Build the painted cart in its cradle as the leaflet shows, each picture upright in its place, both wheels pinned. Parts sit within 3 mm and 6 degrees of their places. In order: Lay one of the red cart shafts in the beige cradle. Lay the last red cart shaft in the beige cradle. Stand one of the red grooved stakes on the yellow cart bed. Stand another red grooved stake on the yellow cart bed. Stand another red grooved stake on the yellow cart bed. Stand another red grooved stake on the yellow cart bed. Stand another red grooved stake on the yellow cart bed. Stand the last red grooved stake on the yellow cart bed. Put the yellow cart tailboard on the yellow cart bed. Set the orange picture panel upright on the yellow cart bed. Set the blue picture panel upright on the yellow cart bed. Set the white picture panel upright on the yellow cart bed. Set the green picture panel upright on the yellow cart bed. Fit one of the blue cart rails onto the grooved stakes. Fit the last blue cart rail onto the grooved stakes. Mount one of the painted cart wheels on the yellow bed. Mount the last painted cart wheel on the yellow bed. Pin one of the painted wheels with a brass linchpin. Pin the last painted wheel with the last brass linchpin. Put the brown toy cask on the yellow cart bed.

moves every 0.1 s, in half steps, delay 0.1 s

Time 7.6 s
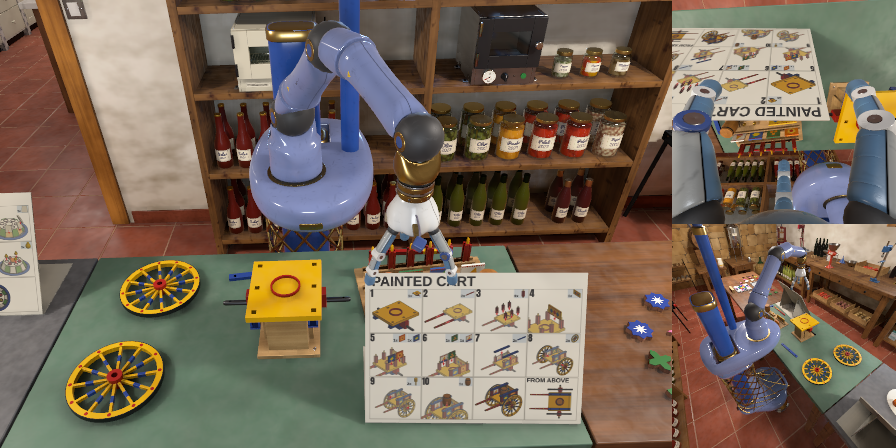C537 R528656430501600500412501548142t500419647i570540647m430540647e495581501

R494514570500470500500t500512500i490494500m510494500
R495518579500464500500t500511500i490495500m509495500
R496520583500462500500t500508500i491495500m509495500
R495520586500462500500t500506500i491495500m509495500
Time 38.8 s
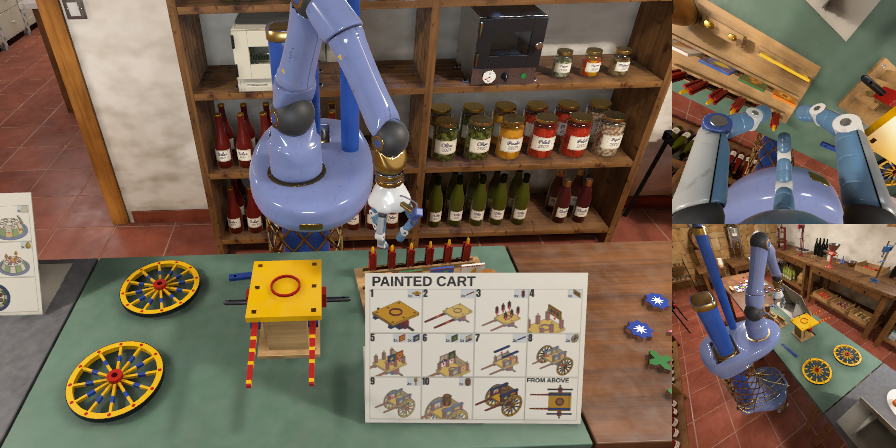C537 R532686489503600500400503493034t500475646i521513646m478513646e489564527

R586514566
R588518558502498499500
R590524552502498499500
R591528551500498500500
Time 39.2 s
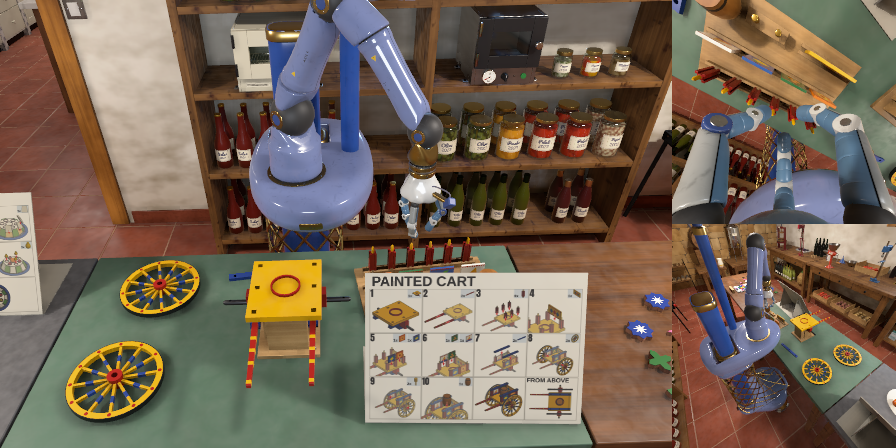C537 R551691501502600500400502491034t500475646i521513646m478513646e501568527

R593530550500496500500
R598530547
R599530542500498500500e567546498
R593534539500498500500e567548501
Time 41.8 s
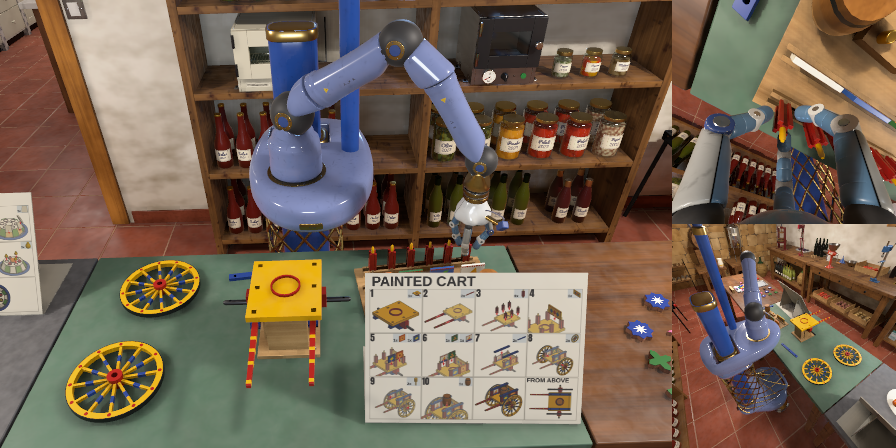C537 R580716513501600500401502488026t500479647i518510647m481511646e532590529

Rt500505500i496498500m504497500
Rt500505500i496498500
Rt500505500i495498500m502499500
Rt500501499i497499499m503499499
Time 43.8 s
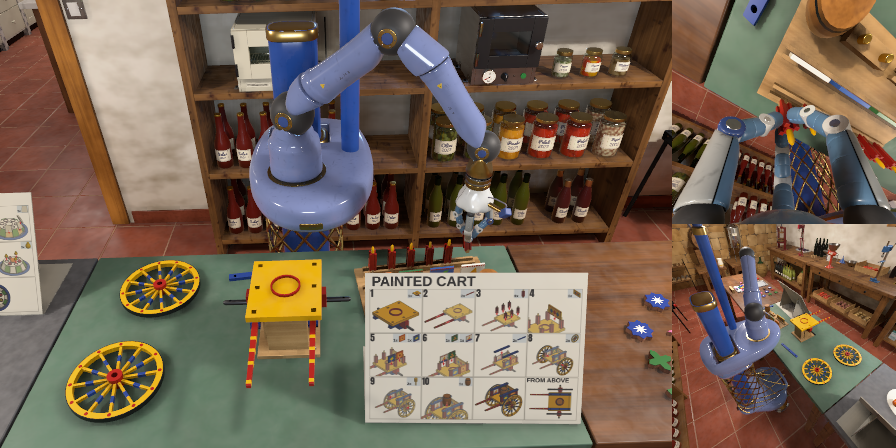C537 R580707513501600500401502488010t500490644i514505646m486505646e528585531

R462478458501502502500
R441470443
R428468439499502503500
R424464435499502503500
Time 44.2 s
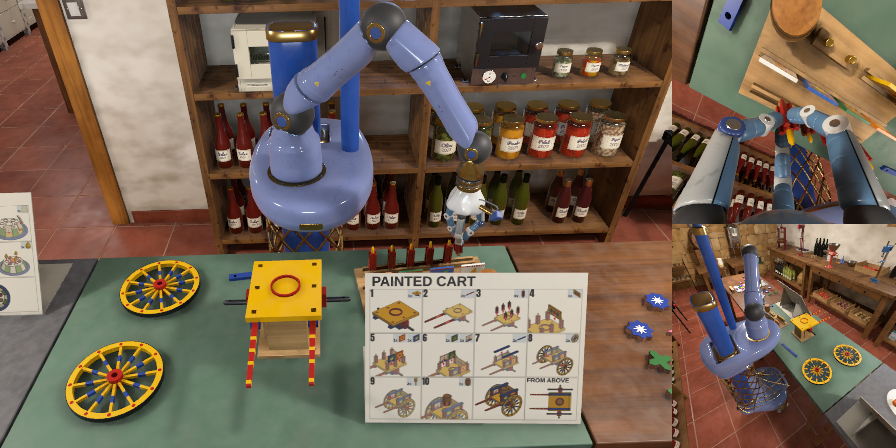C537 R568701502501600500401501489010t500490644i514505646m486505646e520579527

R421462434500502504500i488498495
R420460430500502504500
R421460427499502506500i489498495
R420462425499504506500
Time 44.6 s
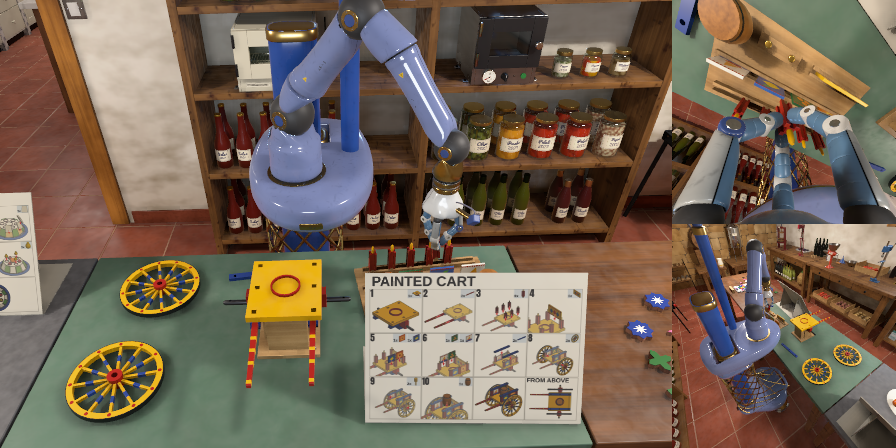C537 R551693488499600500400499491010t500490644i514505646m486505646e508573523

R418464429
R414468431499502503500
R412470435499502503500
R412472435499502506500
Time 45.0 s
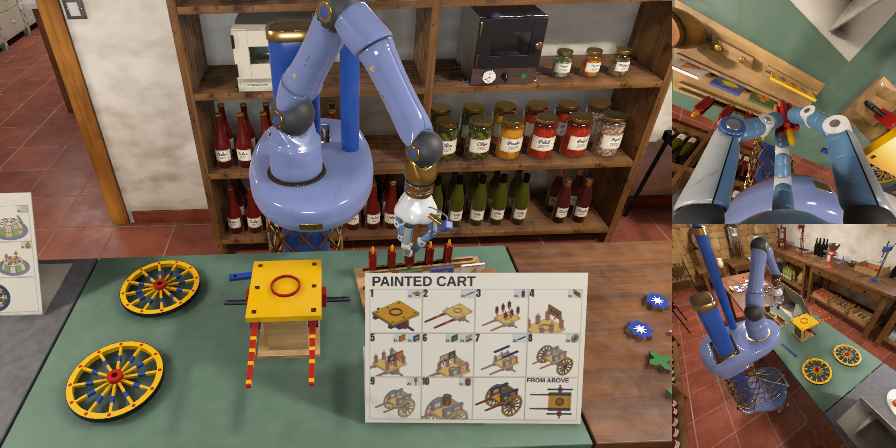C537 R530685472497600500400497493010t500491644i514505646m486505646e498569521

R411474438499502506500
R412476439499504503500
R408478444499504503500
R407478445499502506500m511498495
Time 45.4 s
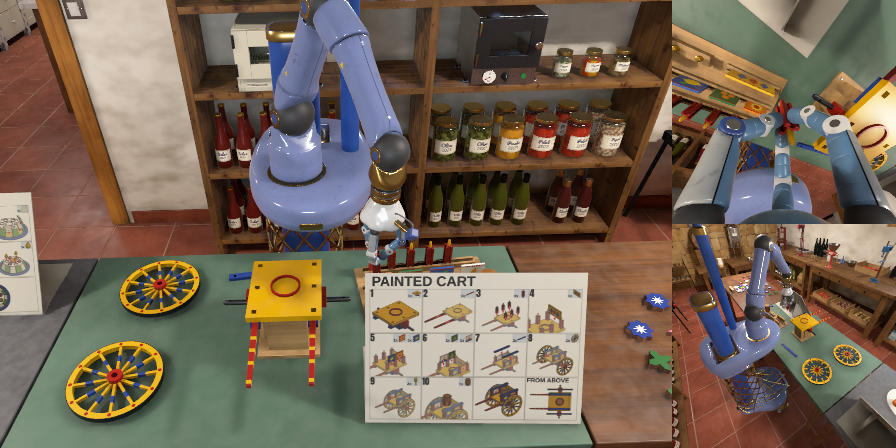C537 R513681461495600500400495495010t500491644i514505646m486505646e490567519

R406480448499502506500
R404484452
R400490454499502503500
R398492458499504506500
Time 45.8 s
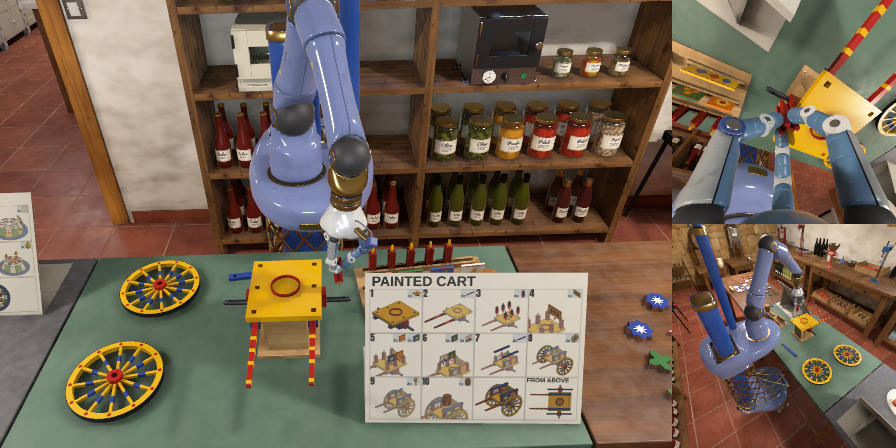C537 R492678451492600500400492496010t500491644i514505646m486505646e484567516

R399492459
R398490458498502504500e463506478
R395492457499502503500
R396492462499502503500
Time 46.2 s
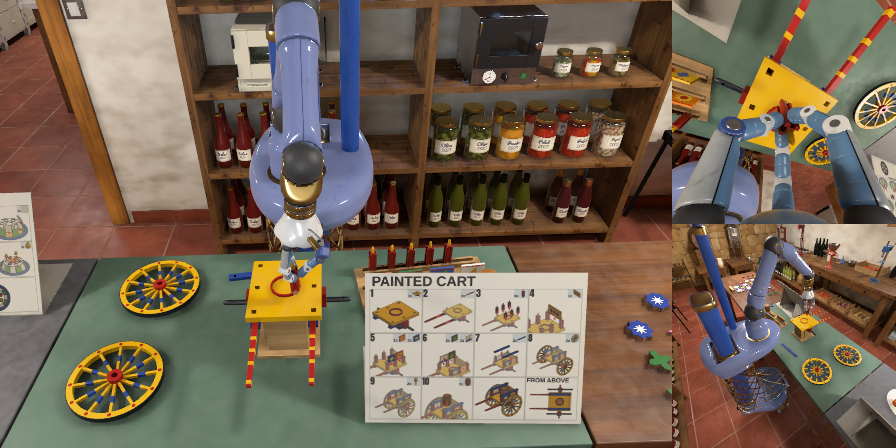C537 R469676443490600500401490498010t500491644i514505646m486505646e476569511

R405496470498502504500
R433514480498502504500
R462532488m512499495
R485526495
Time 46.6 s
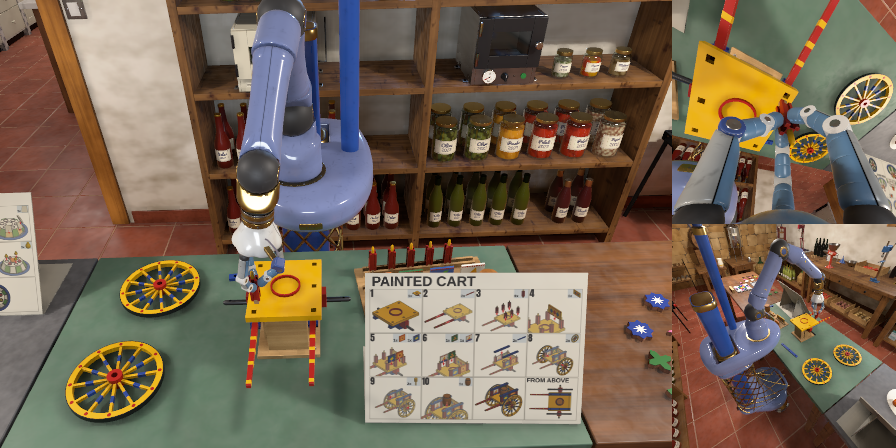C537 R454679439489599500401489500010t500491644i514505646m486505646e472572506

R496510498
hold
Ri488498495
hold
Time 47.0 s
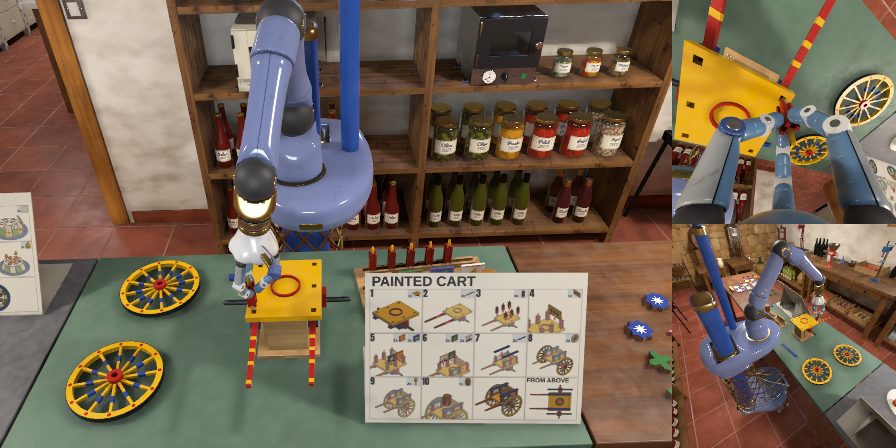C537 R454680438488599499401488500010t500491644i514505646m487506646e472572506

hold
R501502502498502501500
R501504502498504501500
R500504500
R500504500500502500500
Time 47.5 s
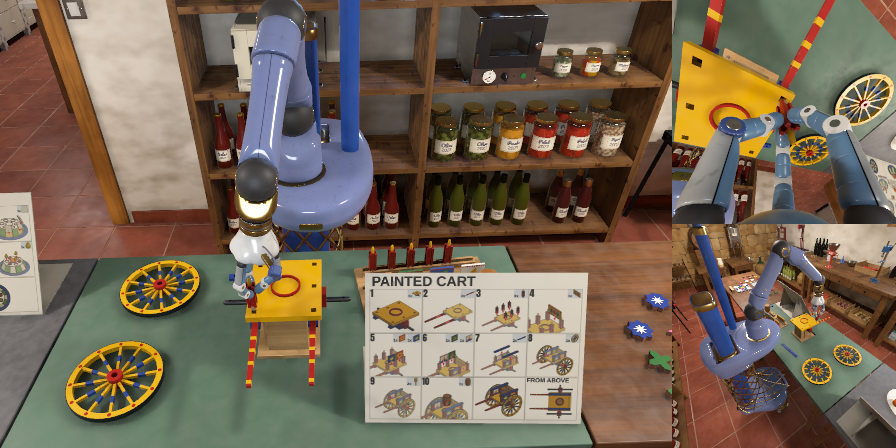C537 R454681439488599499401488502010t500491644i514505646m487506646e472572506

R500504500
R500504500i488499495m511498494
R500506500
hold
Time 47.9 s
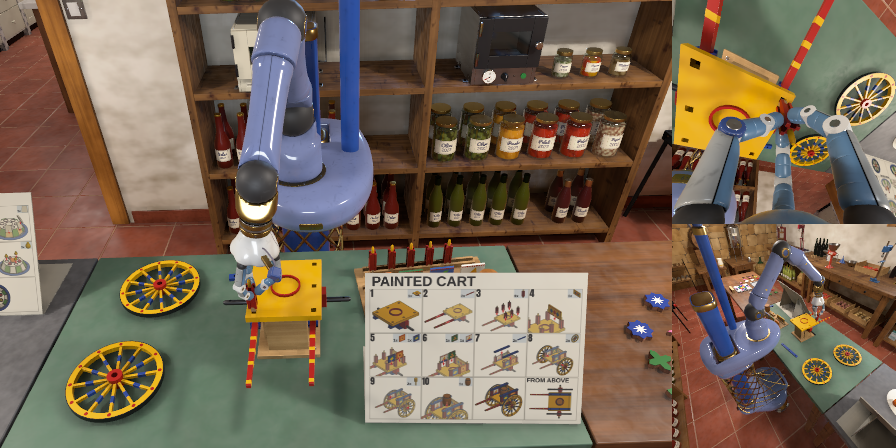C537 R454682438488599499401488502010t500491644i514506646m486506645e472573505

R500504500t500501499
R497506499
R497508499
R500512500i488498495m511498496
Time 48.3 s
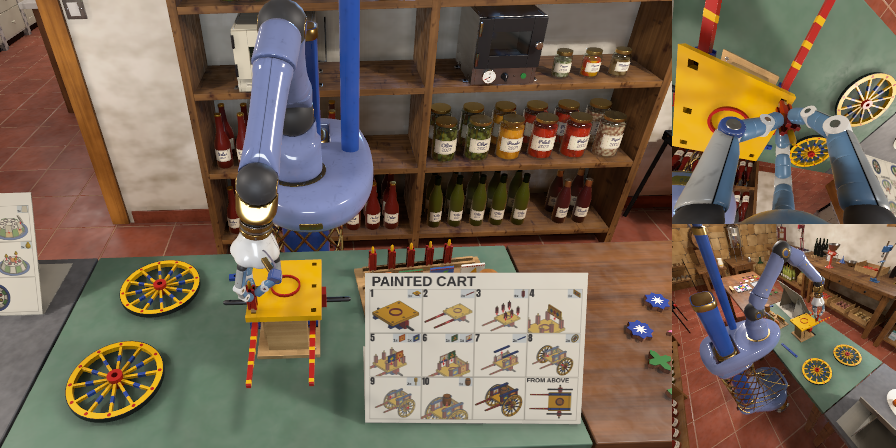C537 R454682438488599499401488502010t500491643i514506646m486506645e472573504

R501516502
R500518500
hold
R500508500t500501500
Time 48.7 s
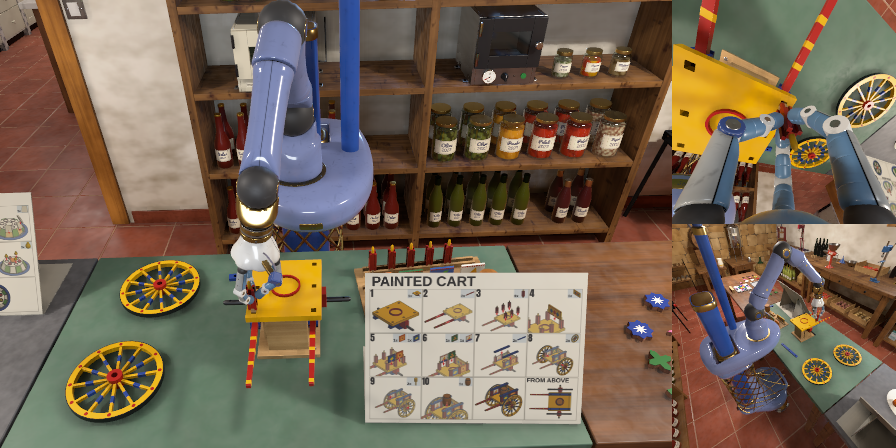C537 R454685438487599499401487502010t500491643i513506646m486506645e472574503

hold
hold
R500494500
R500486500
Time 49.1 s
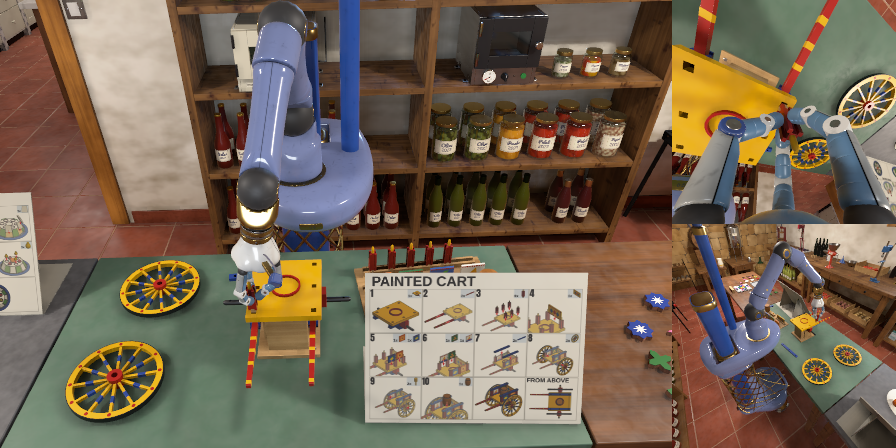C537 R454685438487599499401487502010t500491644i513506646m486506645e472574504

R500486500m512498495
hold
hold
hold
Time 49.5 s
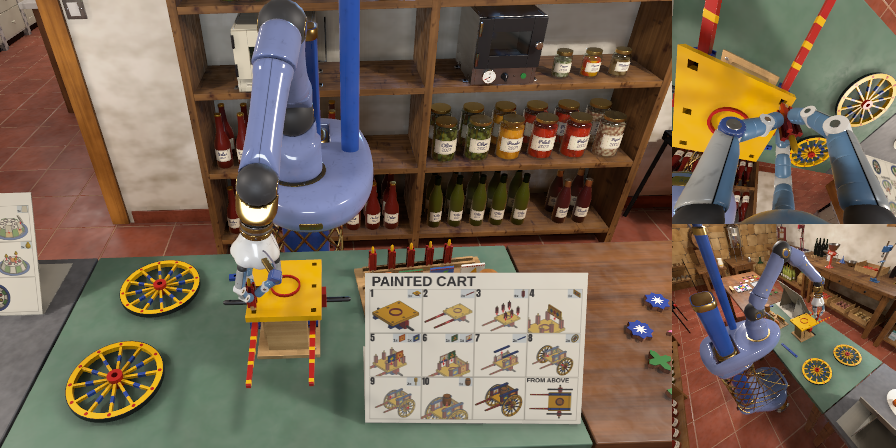C537 R454683438488599499401488502010t500491644i513506646m486506645e472573505

R500500500498498501500
R498500501496498500500
R500502500496498500500
R500504500
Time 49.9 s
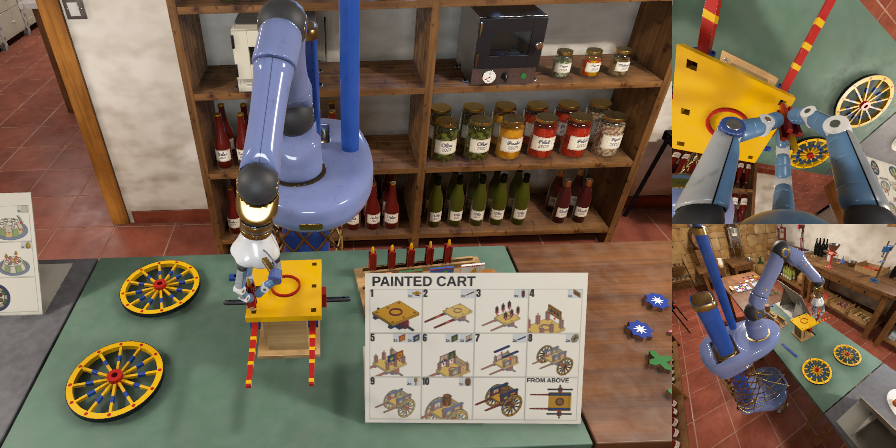C537 R454683438487599496401487501010t500491644i513506646m486506645e472572505

R500504500
R500504500
R501506502
R501506502
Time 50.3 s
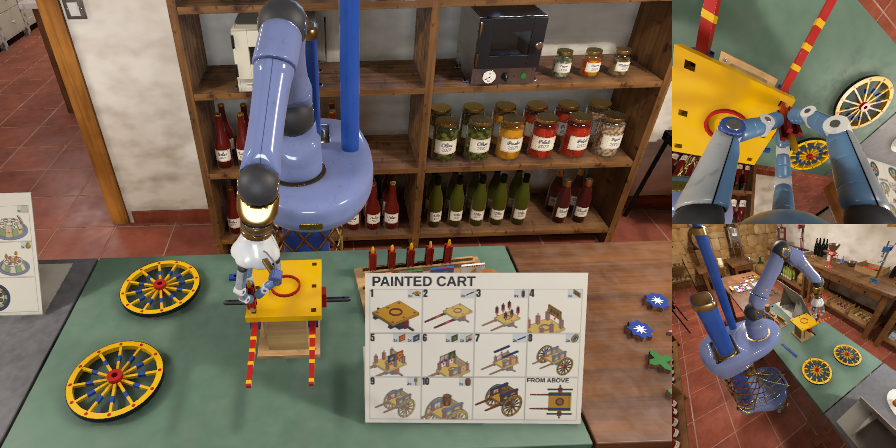C537 R454684438487599496401487501010t500491644i513506646m486506645e473573505

R498506501
R498506501
R500508500
R501510502
